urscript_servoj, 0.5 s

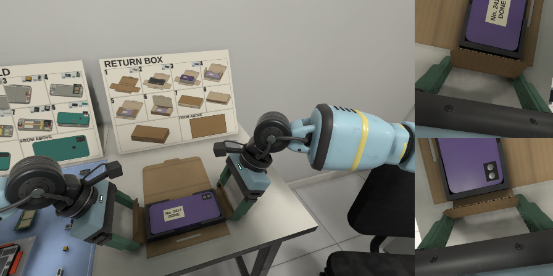R joints 117 47 -92 105 -81 66 -38, 509 -151 18, -1 40 -92, 100 4 0, 91. L joints 112 42 -89 106 -84 59 -29, 502 81 16, 1 -52 -85, -100 -3 1, 91. Torso joints 331. Base. Camera 222 -22 445, 77 -20 -61, -25 -97 0
servoj([2.0340, 0.8240, -1.6053, 1.8247, -1.4141, 1.1524, -0.6652]) # right
rq_move(44) # right
servoj([1.9498, 0.7297, -1.5452, 1.8474, -1.4684, 1.0261, -0.5028]) # left
rq_move(43) # left
set_torso([0.331])
set_base([0.000, 0.000, 0.0000])

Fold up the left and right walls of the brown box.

servoj([2.1286, 0.7308, -1.6684, 1.8240, -1.4695, 1.2597, -0.5379]) # right
rq_move(50) # right
servoj([2.1299, 0.5036, -1.6442, 1.7682, -1.5258, 1.3030, -0.2874]) # left
rq_move(50) # left
set_base([0.000, 0.000, -0.0001])
